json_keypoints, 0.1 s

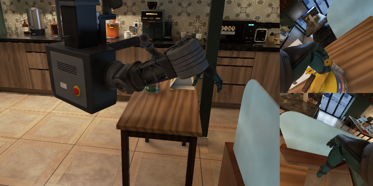R 362 -445 1054, 14 5 -99, 26 -96 -1, 96, tips 15 -12 123, 21 106 124, 4 106 125, -13 107 122. L 674 70 980, -1 1 -100, -50 87 1, 28, tips 14 -26 124, 24 -69 125, 6 -68 125, -10 -42 57. Base. Camera -628 -878 1438, 70 60 -38, 65 -76 0
{"right": {"points": [345.9, -451.1, 1172.3, 346.9, -389.0, 1054.4, 377.4, -500.9, 1052.8], "thumb": [15.0, -11.9, 123.1], "index": [21.1, 105.6, 124.2], "middle": [4.0, 106.2, 125.3], "ring": [-12.5, 106.7, 121.6]}, "left": {"points": [674.9, 69.3, 1099.6, 662.2, 90.9, 979.8, 686.1, 49.3, 979.4], "thumb": [14.2, -25.9, 124.3], "index": [23.6, -69.4, 125.2], "middle": [6.2, -68.3, 125.0], "ring": [-9.9, -42.0, 56.6]}, "base": [0.0, 0.0, 0.000]}

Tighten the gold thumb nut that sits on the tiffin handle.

{"right": {"points": [346.0, -451.3, 1172.3, 347.0, -389.3, 1054.3, 377.5, -501.2, 1052.8]}, "left": {"points": [673.8, 68.7, 1099.5, 653.4, 84.2, 979.6, 694.0, 53.7, 979.4], "thumb": [14.2, -23.9, 124.3], "index": [23.5, -70.8, 125.2], "middle": [6.2, -68.7, 125.0], "ring": [-9.9, -41.6, 58.7]}}
